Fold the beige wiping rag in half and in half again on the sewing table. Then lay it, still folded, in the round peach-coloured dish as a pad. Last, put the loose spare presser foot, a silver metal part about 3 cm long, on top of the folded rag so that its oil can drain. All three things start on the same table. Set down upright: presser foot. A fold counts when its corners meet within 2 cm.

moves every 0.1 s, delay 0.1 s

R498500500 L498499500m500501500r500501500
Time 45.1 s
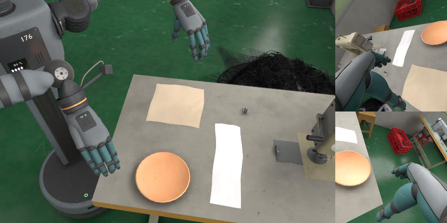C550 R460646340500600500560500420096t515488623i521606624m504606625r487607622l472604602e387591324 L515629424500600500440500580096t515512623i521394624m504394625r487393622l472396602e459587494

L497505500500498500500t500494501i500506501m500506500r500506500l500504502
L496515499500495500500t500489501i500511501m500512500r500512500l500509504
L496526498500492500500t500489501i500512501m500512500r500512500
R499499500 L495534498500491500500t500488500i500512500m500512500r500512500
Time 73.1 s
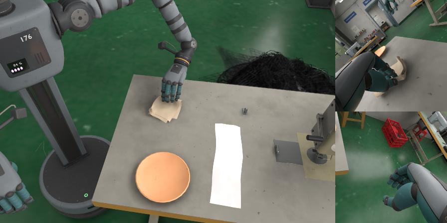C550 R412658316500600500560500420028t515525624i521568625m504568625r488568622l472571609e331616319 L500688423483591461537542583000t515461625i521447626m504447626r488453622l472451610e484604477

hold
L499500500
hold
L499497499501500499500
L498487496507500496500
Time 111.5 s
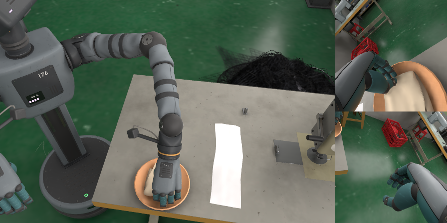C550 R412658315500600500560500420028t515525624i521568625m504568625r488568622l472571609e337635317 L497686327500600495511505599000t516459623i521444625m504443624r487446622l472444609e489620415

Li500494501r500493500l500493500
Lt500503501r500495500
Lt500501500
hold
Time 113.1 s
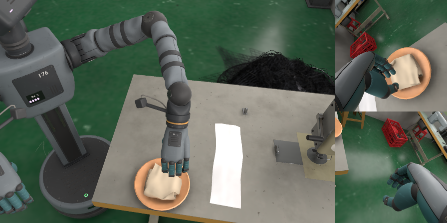C550 R412658316500600500560500420028t515525624i521568625m504568625r488568622l472571609e337635317 L503674345500600503511497599020t515471624i521436626m504436625r487435621l472433609e490612430

hold
Lt500504501i500494501m500503498r500501500
Lt500516503i498480503m501515486r501512493l502506498
Lt500530501i496467500m502522467r502523476l506521487
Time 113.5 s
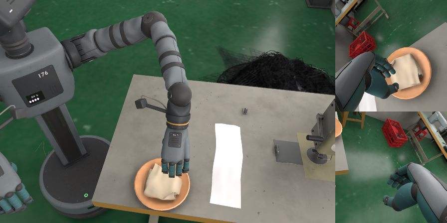C550 R412658315500600500560500420028t515525624i521568625m504568625r488568622l472571609e337635317 L503674345500600504511496599023t515473625i521433626m504437624r487436621l472433609e490612429

Lt501533499i495466497m502518460r503525454l508529468
Lt501527496m501507468r502512455l505521458
Lt500515497l501507468
Li499497499m500500494r500498492l500499482
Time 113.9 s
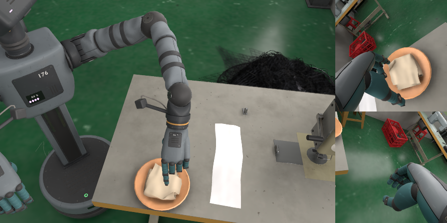C550 R412658315500600500560500420028t515525624i521568625m504568625r488568622l472571609e337635317 L503674345500600504511496599066t516508624i516396624m506458581r490461573l479463572e490612429

Lm500499496r500500498l500500495
Lm500499496r500500498l500500498
Lt500497501i500502501r500500497l500500498
L503503500499497500500t500492501i500508501
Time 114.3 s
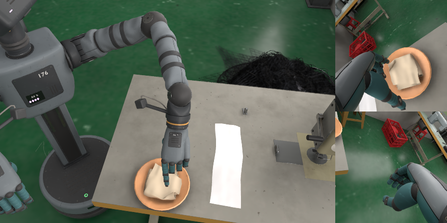C550 R412658315500600500560500420028t515525624i521568625m504568625r488568622l472571609e337635317 L503674345500600504511496599071t515512623i515394624m506457575r490460568l479461562e490612429

L507506498498493500500t500489501i500511501
L509507497498492500500t500488501i500512501l500500499
L508507497498492499500t500489500i499513500
L507509498498491499500t500489500i500513500
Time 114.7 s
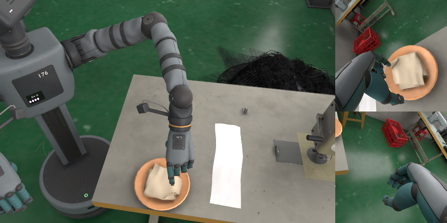C550 R412658315500600500560500420028t515525624i521568625m504568625r488568622l472571609e337635317 L506677343500600502501498600052t515500625i515407625m506457574r490460566l479461560e490612429

L506509498498491500500t500489500i500512500
L506509498498492500500t500489500i500512500e501504495
L504510498498492500500t500490500i500512500
L501510498498492500500t500491500i500505500e496495491
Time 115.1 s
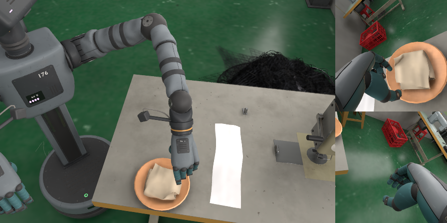C550 R412658315500600500560500420028t515525624i521568625m504568625r488568622l472571609e337635317 L509681342500600499488501599031t515486625i515423625m506457574r490460566l479461560e490612428

L500508500498492499500t500491500i500505500e493489489
L501504501499495499500t500500499i500504500r500500499e495493492
Lt501496499i501510499m500500498r500499498l500500498
Lt500498500i500502500m500499500r499500500l501500500
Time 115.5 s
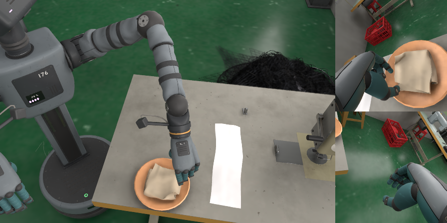C550 R412658315500600500560500420028t515525624i521568625m504568625r488568622l472571609e337635317 L510684342501600497479503598021t515479624i515429625m506457574r490460566l479461560e488609425

Lt500495500i500502500
Lt500500501i499497500r500500501l500500501
Lt500499500m500500501
L499500501
L500505500502500503500
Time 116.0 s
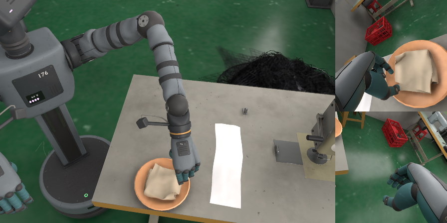C550 R412658315500600500560500420028t515525624i521568625m504568625r488568622l472571609e337635317 L510684342501600497479503598018t515477625i515431625m506456574r490460566l479461560e487609425

L501511500503501506500
L501512501502501506500
L500514502502500504500
L499513502
